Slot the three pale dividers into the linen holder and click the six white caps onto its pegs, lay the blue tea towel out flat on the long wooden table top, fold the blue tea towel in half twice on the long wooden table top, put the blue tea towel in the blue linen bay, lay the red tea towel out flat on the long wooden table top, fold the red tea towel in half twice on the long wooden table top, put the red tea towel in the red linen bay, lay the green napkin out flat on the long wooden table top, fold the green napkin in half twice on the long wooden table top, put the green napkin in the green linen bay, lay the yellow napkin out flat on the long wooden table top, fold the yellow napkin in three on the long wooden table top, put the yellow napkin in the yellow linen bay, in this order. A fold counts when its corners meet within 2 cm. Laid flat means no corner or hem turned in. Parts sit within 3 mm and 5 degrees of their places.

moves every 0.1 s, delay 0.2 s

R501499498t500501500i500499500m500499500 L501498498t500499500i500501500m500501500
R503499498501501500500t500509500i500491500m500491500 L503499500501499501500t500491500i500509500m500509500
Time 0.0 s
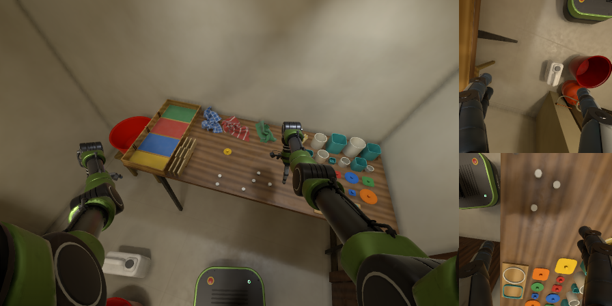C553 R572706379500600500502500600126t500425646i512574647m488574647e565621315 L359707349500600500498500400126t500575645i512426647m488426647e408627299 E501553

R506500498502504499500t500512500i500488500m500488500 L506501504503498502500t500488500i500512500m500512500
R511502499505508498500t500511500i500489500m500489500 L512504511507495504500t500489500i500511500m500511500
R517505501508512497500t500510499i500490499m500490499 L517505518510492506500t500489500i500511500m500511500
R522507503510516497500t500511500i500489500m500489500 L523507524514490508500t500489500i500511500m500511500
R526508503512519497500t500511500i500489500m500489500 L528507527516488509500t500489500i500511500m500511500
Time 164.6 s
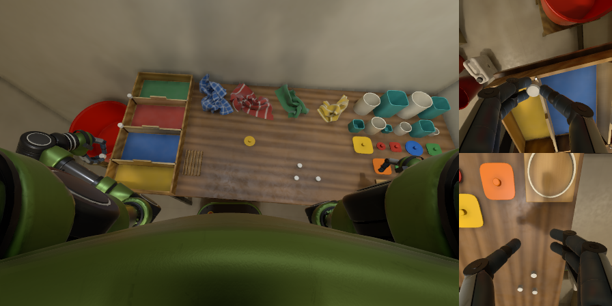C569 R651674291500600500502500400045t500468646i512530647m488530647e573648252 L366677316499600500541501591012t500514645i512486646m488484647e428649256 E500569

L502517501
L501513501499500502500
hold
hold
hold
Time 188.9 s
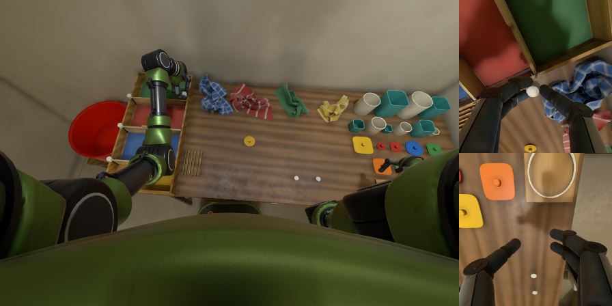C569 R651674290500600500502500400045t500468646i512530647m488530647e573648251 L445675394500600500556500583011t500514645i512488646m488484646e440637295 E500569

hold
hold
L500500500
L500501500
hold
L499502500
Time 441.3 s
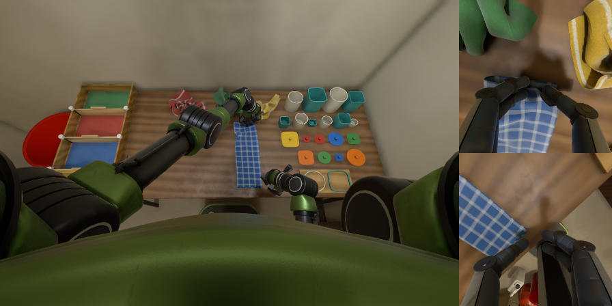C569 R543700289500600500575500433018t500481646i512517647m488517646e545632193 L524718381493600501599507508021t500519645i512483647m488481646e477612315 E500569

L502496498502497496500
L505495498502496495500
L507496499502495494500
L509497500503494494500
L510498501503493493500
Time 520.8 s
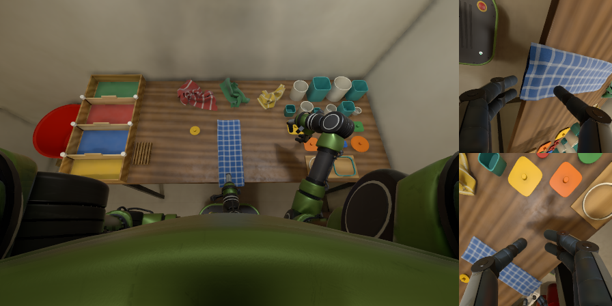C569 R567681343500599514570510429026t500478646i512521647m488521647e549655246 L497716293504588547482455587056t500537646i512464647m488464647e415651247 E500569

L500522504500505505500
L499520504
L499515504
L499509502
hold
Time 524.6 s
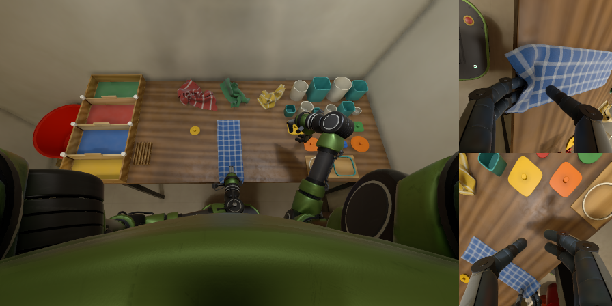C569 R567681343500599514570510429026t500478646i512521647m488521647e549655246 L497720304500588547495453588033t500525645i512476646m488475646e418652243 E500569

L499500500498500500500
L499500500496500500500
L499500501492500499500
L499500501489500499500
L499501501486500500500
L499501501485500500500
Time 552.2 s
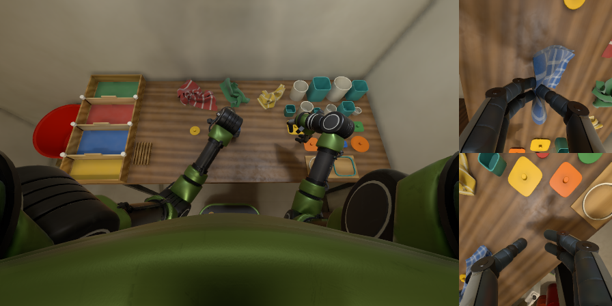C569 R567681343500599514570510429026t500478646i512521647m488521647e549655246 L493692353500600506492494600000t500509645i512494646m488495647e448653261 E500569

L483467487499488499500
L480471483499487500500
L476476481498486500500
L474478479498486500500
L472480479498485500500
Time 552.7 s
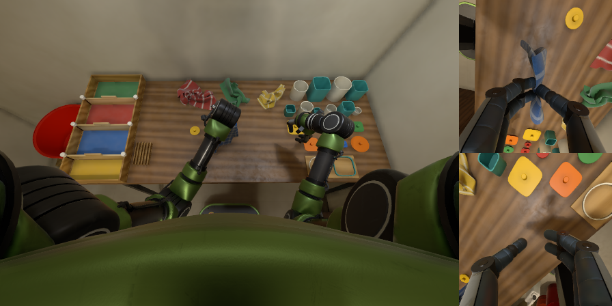C569 R567681343500599514570510429026t500478646i512521647m488521647e549655246 L488678349501600504478496597000t500509645i512494646m488495647e448653261 E500569

L472480479498485500500
L472480480498485500500
L474481481498486500500
L479484484499489501500
L484488487499492501500
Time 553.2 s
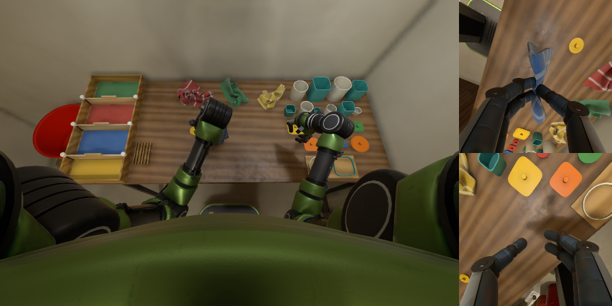C569 R567681343500599514570510429026t500478646i512521647m488521647e549655246 L478671341501600502459499591000t500509645i512494646m488495647e445654258 E500569

L490493492
hold
hold
hold
L499499499
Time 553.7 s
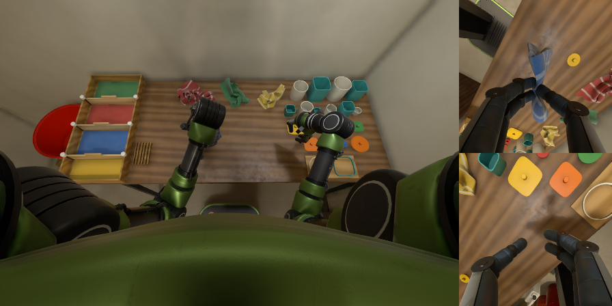C569 R567681343500599514570510429026t500478646i512521647m488521647e549655246 L472666337500600501450500587000t500509645i512494646m488495647e444654257 E500569

hold
hold
hold
hold
hold
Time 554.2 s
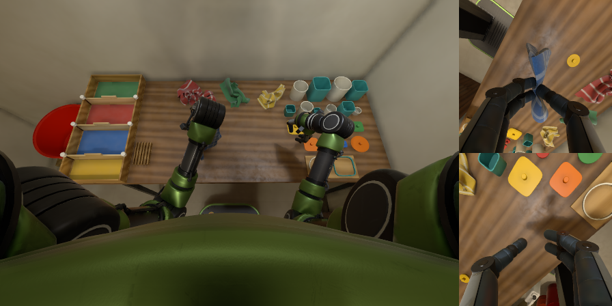C569 R567681343500599514570510429026t500478646i512521647m488521647e549655246 L471666337500600500450500586000t500509645i512494646m488495647e444654257 E500569

B501502500
B503509500
B507521500
B511533500
B514544500
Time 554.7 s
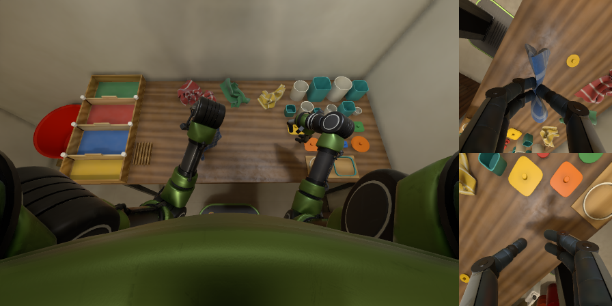C569 R566682343500599514570510429026t500478646i512521647m488521647e548655246 L471666337499600500450499586000t500509645i512494646m488495647e443654257 E500569

B517553500
L497500499500500499500 B519559500
B520562500
B520563500
B519560500
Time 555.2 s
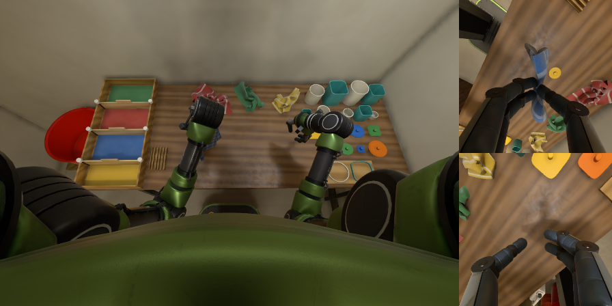C569 R568678343500599514570510430026t500478646i512521647m488521647e551651246 L473662337500600500449500586000t500509645i512494646m488495647e447651257 E500569

B518555500
B515547500
B512538500
B508526500
B505514500
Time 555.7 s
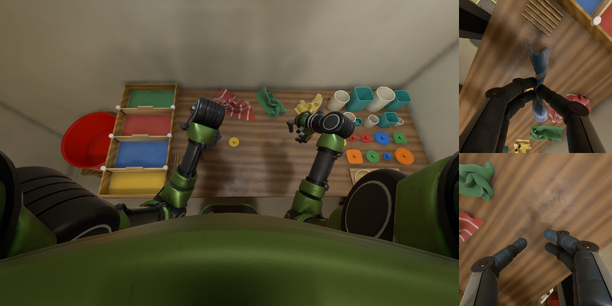C568 R570680344501599514570509429026t500478646i512521647m488521647e552653247 L474665338500600500450500587000t500509645i512494646m488495647e448653258 E500569

hold
hold
hold
hold
L497500500
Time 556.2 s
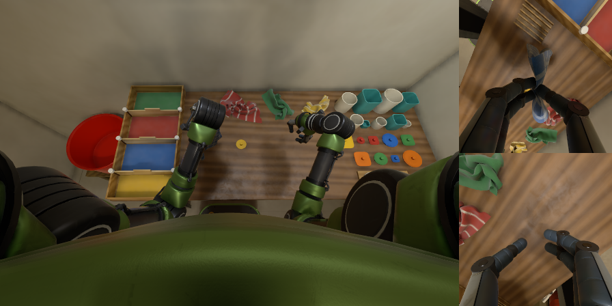C569 R573679342500599514570510429026t500478646i512521647m488521647e555653245 L478664337500600500450500587000t500509645i512494646m488495647e450652257 E500569

hold
hold
hold
hold
hold
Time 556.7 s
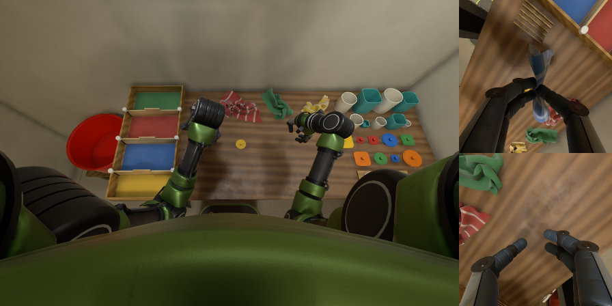C569 R569680342501599514570510429026t500478646i512521647m488521647e551653245 L474664337500600500450500587000t500509645i512494646m488495647e446652257 E500569

hold
hold
hold
hold
hold
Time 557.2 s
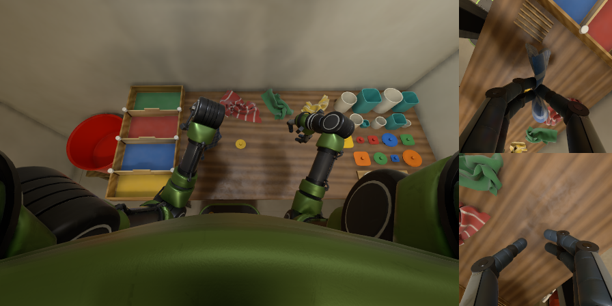C569 R571681339500599514570510429026t500478646i512521647m488521647e554654242 L476665333500600500450500586000t500509645i512494646m488495647e449653253 E500569

hold
L494499498500498500500
L486499498500495500500
L474498497500489500500
L464497495500485500500
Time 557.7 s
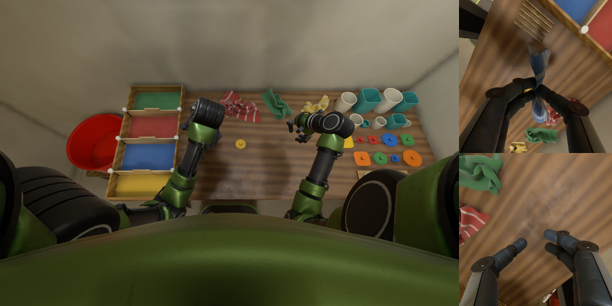C569 R572681339500599514570510429026t500478646i512521647m488521647e554654242 L476665333500600500449500586000t500509645i512494646m488495647e449653253 E500569

L455496494500480500500
L450496493500478500500
L447496492500477501500
L445496492500477501500
L445496492500477501500
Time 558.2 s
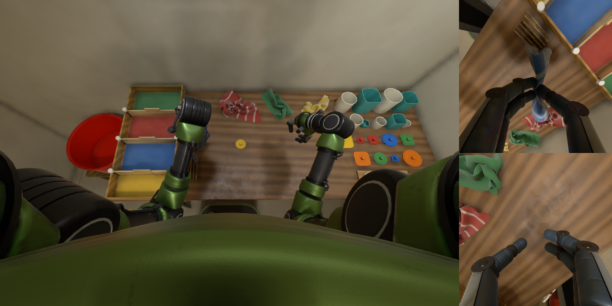C569 R572681339500599514570510429026t500478646i512521647m488521647e554654242 L463664332501600500433500575000t500509645i512494646m488495647e447654250 E500569

L446495493500477501500
L444495494500477501500
L442496495500478501500
L440497495500478501500
L439497494500479501500
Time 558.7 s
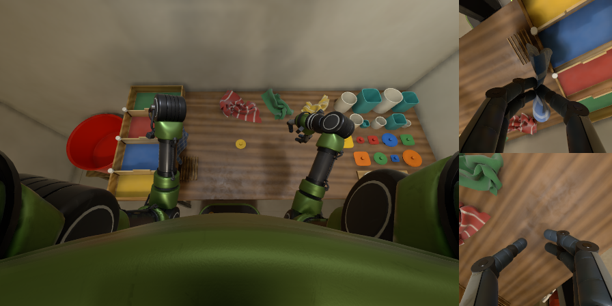C569 R572681339500599514570510429026t500478646i512521647m488521647e554654242 L442663329500600500414500551000t500509645i512494646m488495647e445654249 E500569

L439497494500480501500
L440497493500480501500
L440497494500482501500
L439497495500483501500
L438498497500487501500
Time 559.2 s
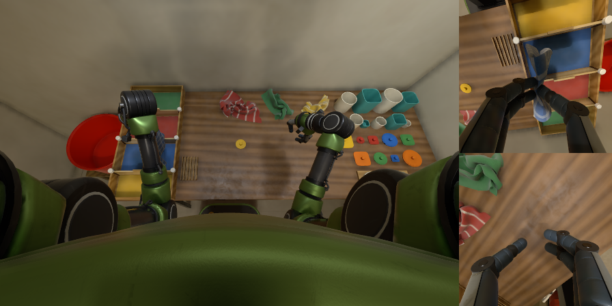C569 R572681339500599514570510429026t500478646i512521647m488521647e554654242 L419662328500600500403500525000t500509645i512494646m488495647e444654252 E500569

L438499498500490501500
L439500498500493501500
L439500498500495501500
L439501499500496501500
L439501499500496501500
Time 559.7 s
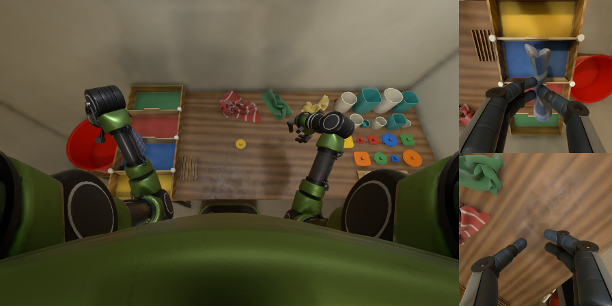C569 R569680342500599514570510429026t500478646i512521647m488521647e551653246 L393661331500600500400500508000t500509645i512494646m488495647e436652263 E500569

L439502499500496501500
L439502499501496501500
L440505498
L442507497501498500500
L445511497
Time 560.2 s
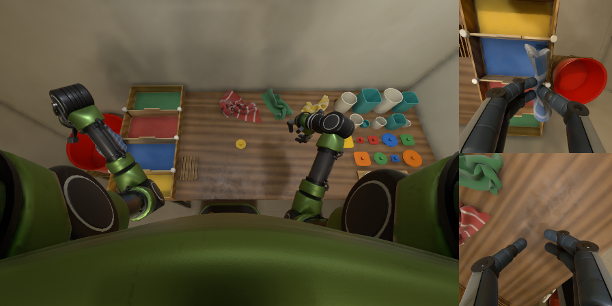C569 R569680342500599514570510429026t500478646i512521647m488521647e551653245 L369661332500600500400500502000t500509645i512494646m488495647e428649269 E500569

L451514498500499501500
L461515498500499501500
L471512499
L483507499
L492503499
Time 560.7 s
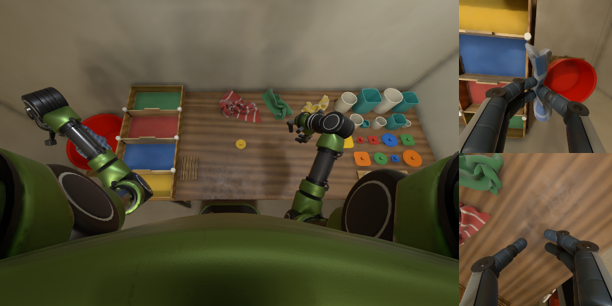C569 R569680342501599514570510429026t500478646i512521647m488521647e551653245 L348666331501600500400501500000t500509645i512494646m488495647e419647274 E500569

hold
hold
hold
hold
hold
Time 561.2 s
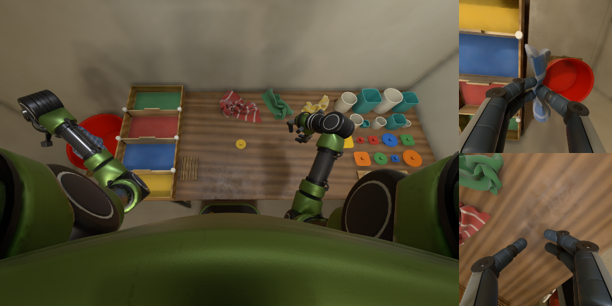C569 R569680342501599514570510429026t500478646i512521647m488521647e551653245 L344668331500600500400500500000t500509645i512494646m488495647e417646274 E500569

L501498499
hold
hold
hold
hold
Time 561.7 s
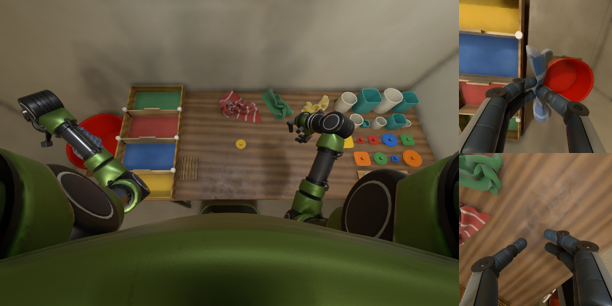C569 R569680342501599514570510429026t500478646i512521647m488521647e551653245 L344668331500600500400500500000t500509645i512494646m488495647e417646274 E500569

hold
hold
hold
hold
hold
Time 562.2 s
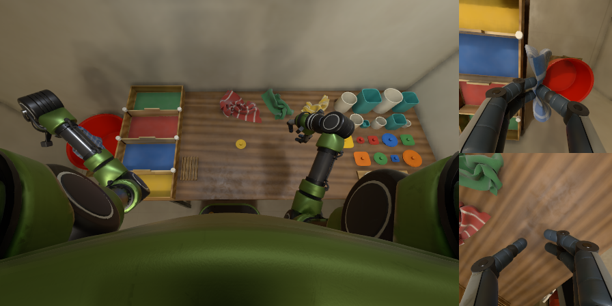C569 R569680342501599514570510429026t500478646i512521647m488521647e551653245 L344668331500600500400500500000t500509645i512494646m488495647e417646274 E500569

hold
hold
hold
hold
hold
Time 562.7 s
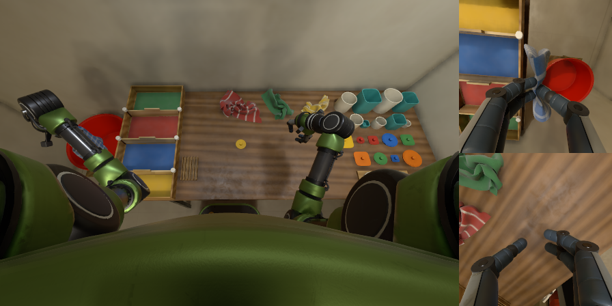C569 R569680342501599514570510429026t500478646i512521647m488521647e551653245 L344668331500600500400500500000t500509645i512494646m488495647e417646274 E500569

hold
hold
hold
hold
hold
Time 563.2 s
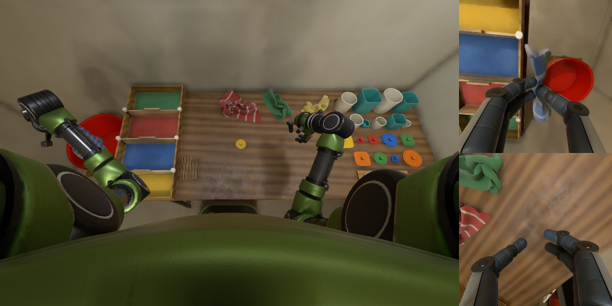C569 R569680342501599514570510429026t500478646i512521647m488521647e551653245 L344668331500600500400500500000t500509645i512494646m488495647e417646274 E500569

hold
hold
hold
hold
hold
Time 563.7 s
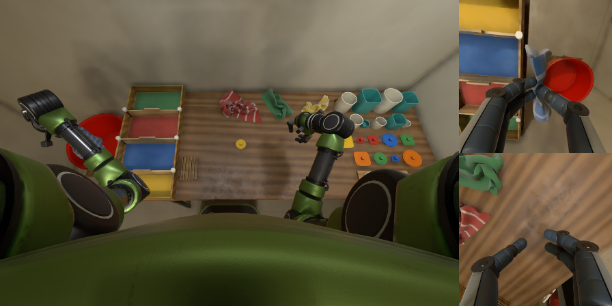C569 R569680342501599514570510429026t500478646i512521647m488521647e551653245 L344668331500600500400500500000t500509645i512494646m488495647e417646274 E500569

hold
hold
hold
hold
hold
